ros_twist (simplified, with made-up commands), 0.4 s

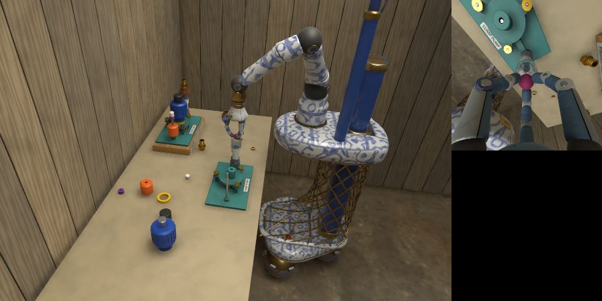R 404 176 208, 0 0 -100, 47 -88 0, 22, tips 0 -20 146, 16 9 146, -16 9 146. Base. Camera 293 1491 1042, 10 -81 -57, -99 -14 3

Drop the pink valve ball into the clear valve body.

twist: {linear: {x: 0.000, y: 0.000, z: -0.017}, angular: {x: 0.00, y: 0.00, z: 0.00}}
gripper: {position: 0.008}
thumb: {thumb_x: 0.000, thumb_y: 0.000, thumb_z: 0.000}
index: {index_x: 0.000, index_y: 0.000, index_z: 0.000}
middle: {middle_x: 0.000, middle_y: 0.000, middle_z: 0.000}
cmd_vel: {linear: {x: 0.000, y: 0.000}, angular: {z: 0.000}}
